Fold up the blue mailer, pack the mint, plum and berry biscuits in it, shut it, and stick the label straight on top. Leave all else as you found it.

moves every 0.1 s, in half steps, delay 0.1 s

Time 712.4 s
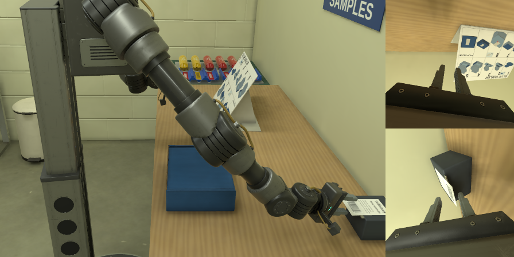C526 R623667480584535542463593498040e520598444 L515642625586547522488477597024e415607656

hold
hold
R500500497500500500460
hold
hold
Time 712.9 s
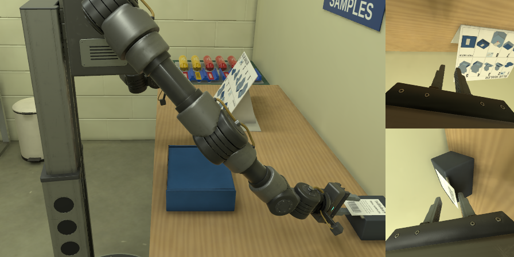C526 R624667480584535542462593498035e521598447 L515642625586547522488477597024e415607656

hold
hold
hold
hold
hold
R494494501 L505502471498510506476
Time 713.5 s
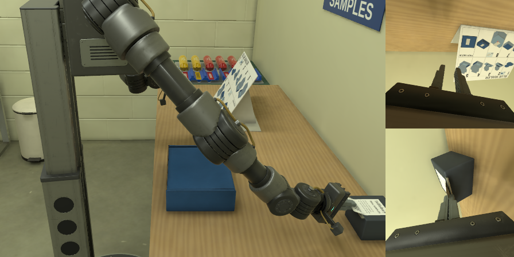C526 R624667480584535542462593498000e521598448 L515642625586547522488477597024e415607656

R489488501 L510506442494520511500
R480482500 L513506421492528514500
R475476496 L514506414492532514500
R471470498 L514506411492534514500
R467464500500500500500 L514506411492536514500
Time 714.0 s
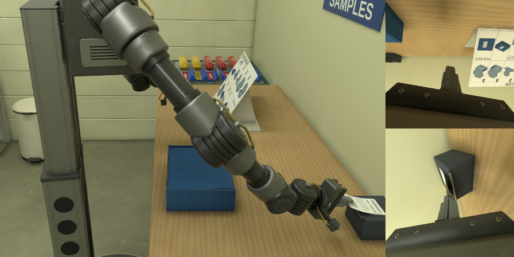C526 R620664480584535542462593498000e519595438 L518643610584555504507481598000e421606658

R463454499e490460431 L512504413493536515500e571474533
R454448500499500502500 L510502416494536513500
R432452502498506503500 L509502418496538512500
R409464509496512505500 L506502421497538513500
R395474514493516505500 L501498427500538513500
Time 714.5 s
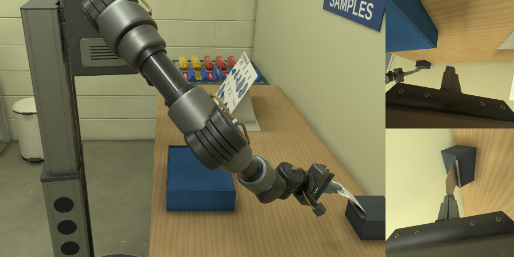C526 R608652480584537540461592498000e515586420 L521644587574563476540489591000e438602664

R392476517493518505500 L500496432500538513500
R392480517493518505500e468514482 L500496439503536515500
R394482518493518505500e468526498 L501498444505536517500
R394484518493518502500e463546514 L500496449506536515500
R391482519493518502500e456566534 L498496448506536515500
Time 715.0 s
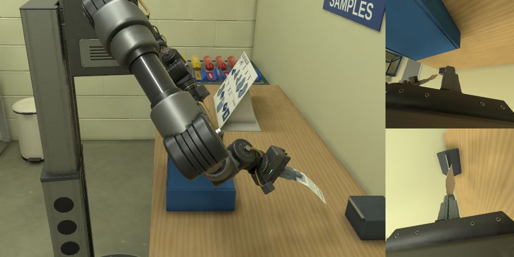C526 R580646484587543524456590498000e506587412 L522644570555571456568493573000e462595664

R391484521493518502500e437586547 L494502447506534515500
R389486527494516501500e401606562 L496504443504534514500
R392490530496512499500e369608570 L496514446501528511500
R396492532497510498500e342596574 L499520453501520508500
R395494540498506499500e335574574 L498514470
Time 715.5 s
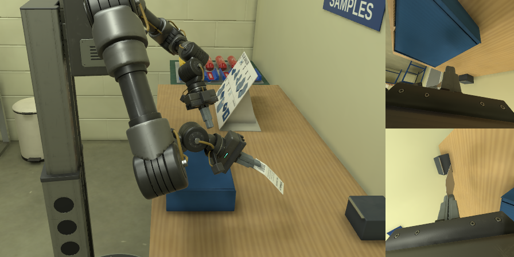C526 R551642491588547511453588500000e485608423 L521645556532578446587499550000e482590655

R396496545498502499500e337550568 L499504489
R400498556502494497500e349526556
R405502565505488497500e360508542
R413508574508480496500e393494523
R417514582509476495500e437490506
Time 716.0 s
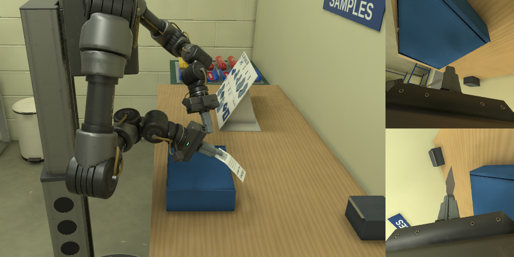C526 R525641504588546514453588500000e445620438 L521647552528579445589501546000e485590651

R422520586511472493500
R430526585513472493500
R456536569511476493500
R483540548505484497500
R499528524503492500500
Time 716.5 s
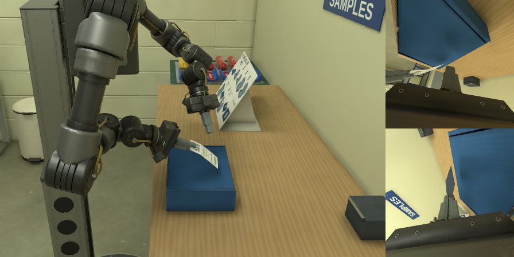C526 R506646525584539537459591499000e436618439 L521647552528579446589501546000e485590651

R501512508
hold
R498500499500498500500
hold
hold
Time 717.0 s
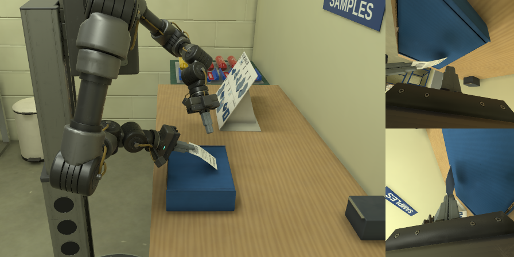C526 R506650528583538541459591498000e439619440 L521647552528579446589501546000e485590651

R504516495 L501506473
R503532490500498500500 L502514446500502497500e520518455
R493538489 L503524426
R482536494 L505532420
R480532500501500506500 L501542427
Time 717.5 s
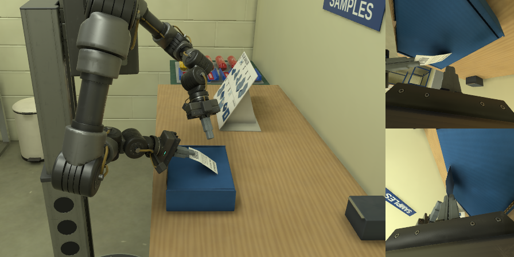C526 R506655527583538542459591498000e440619438 L522649542528579445589500546000e488594643

R484530500500500510500 L501548437
R492528501499500514500 L500550454
R494526501499500514500 L502548468
R497522500499500512500 L502540481
R498516499498500509500 L502528491
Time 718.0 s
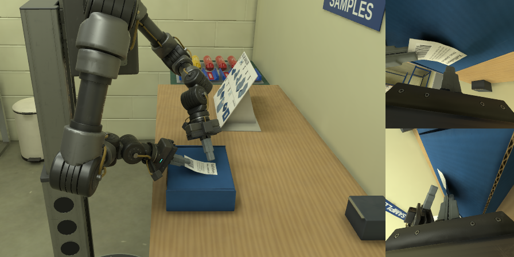C526 R502663526579545542451587498000e439618438 L522662527528579445589500545000e487602629

R500508500499500507500 L498522499
R500504500 L499518502
R500502500 L500516500e501500498
R500502500500500500513 L500514500
R503498500
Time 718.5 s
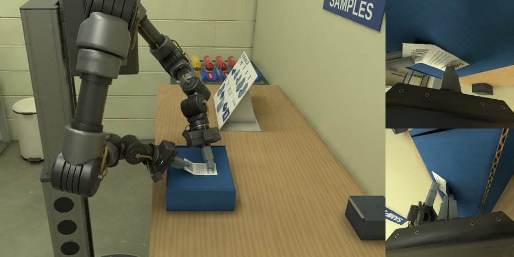C526 R502665527577549542447585497000e440619438 L522667526529578445589499546000e486604627

R503496500 L500514500
R506494499
R501494498
R485486496
R464474494e475492493 L500512500
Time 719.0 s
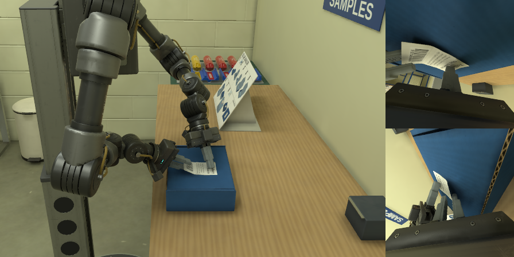C526 R503664526577549542447585497013e440619438 L522667526529578444589499546000e486604627

R444460487e460484486 L496504499
R430452478e447474476 L488496499
R429446464 L464490497
R433446452 L446490498
R445448437 L453500498
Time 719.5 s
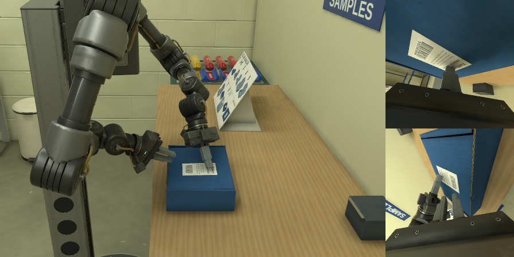C526 R488654522576549542447585497013e429613432 L519666526529579445589500546000e485605628

R461452423500500500540 L476512499
R477454416500500500540 L496516499
R486458415501500498540 L503514500
R492462420501502498540 L502512501
R495468432500502500540e520450439 L502510501
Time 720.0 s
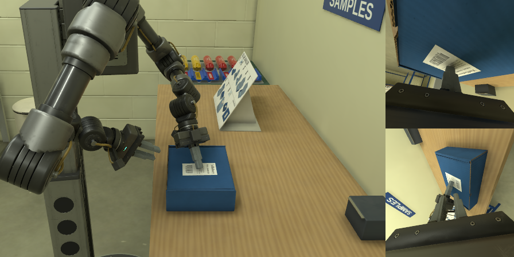C526 R478641502576550542446584497027e424598413 L512667526529578445589500546000e481607629

R499480459500500500540 L497502500
R502494484498500499540 L490494500
R501500498498500499540 L466490498
R499500502501500498533 L447488499
R498498503501500498500 L454500500
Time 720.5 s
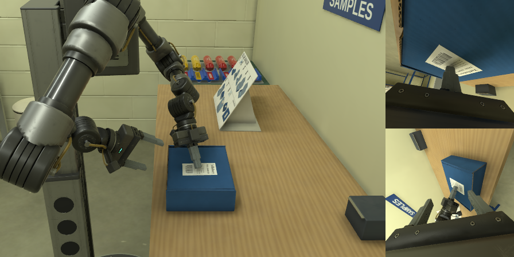C526 R478637492576550541447584497092e427591404 L510666525528579445589500546000e480608629

L476512499
R501500498 L493518499
L500514500e500500500
L500510500
L500506503
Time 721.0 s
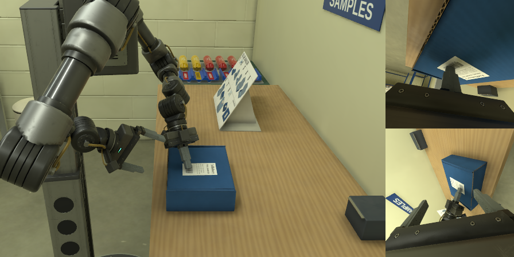C526 R477637493577549542447585497110e427590404 L503667525529578445589500546000e476610630

L499486507
L499462514502500501540
L498436532500500500540
R499500502 L494428549500500500540
L493432563500500500540e521456557
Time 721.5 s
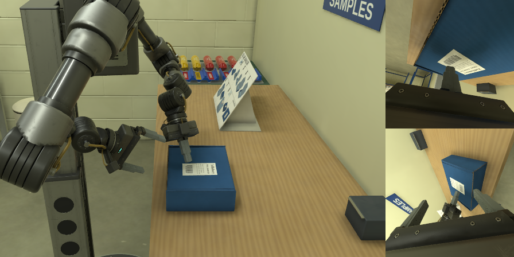C526 R477637492577549542447585497110e427591404 L503660529529578445589499546000e478607634

L493436571500500500540
L491446577502500501540
L491450579500500503540
L491454582499500502540
L490456584500500500539
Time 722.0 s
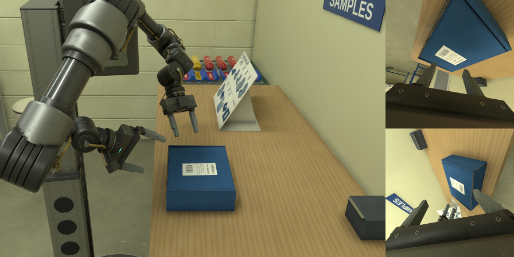C526 R477637493576549542447585497110e427591404 L500644547529579445589500546071e480595651

L489462578
L492468565
L497482539
hold
hold
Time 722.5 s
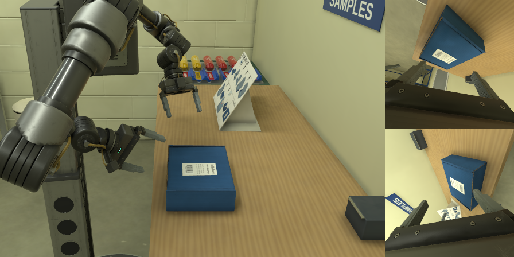C526 R477637493577549542447585497110e427591404 L498635565529579445589499546110e474583668

hold
hold
L499500502
hold
hold
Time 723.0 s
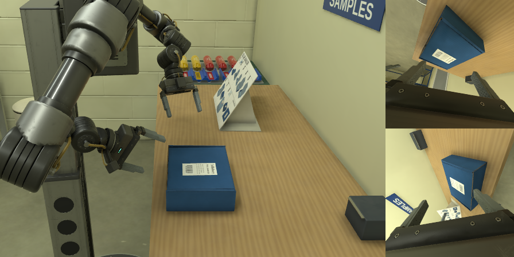C526 R477637493577549542447585497110e427591404 L498635565529579445589500546110e474582668

hold
hold
hold
hold
hold
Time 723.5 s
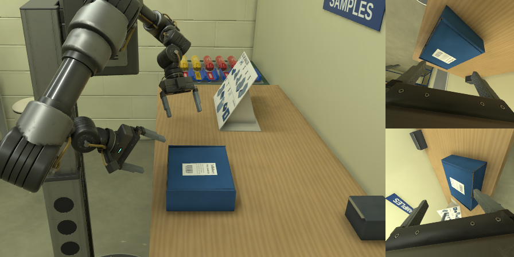C526 R477637493577549542447585497110e427591404 L498635565529579445589500546110e474582668

hold
hold
hold
hold
hold
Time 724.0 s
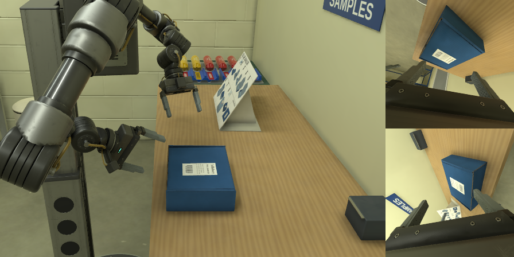C526 R477637493577549542447585497110e427591404 L498635565529579445589500546110e474582668

done
